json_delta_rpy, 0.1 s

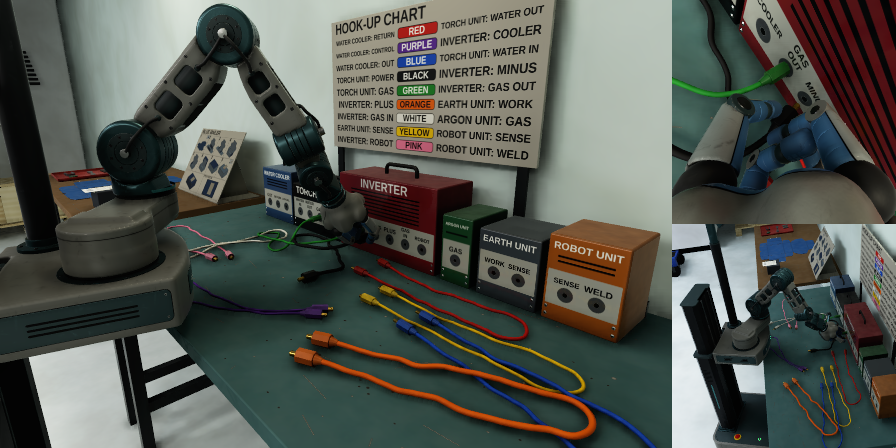R 585 163 61, 58 35 -74, 51 -86 0, 18, tips 0 -17 157, -13 0 127, 0 21 158, 24 0 97. Base. Camera 138 -742 391, 37 88 -28, 92 -39 -2

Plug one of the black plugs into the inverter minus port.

{"arm": {"position": {"x": 2.3, "y": 1.5, "z": 0.3}, "rotation": {"roll": 0.1, "pitch": -0.2, "yaw": -1.1}, "grip": 0.02}}
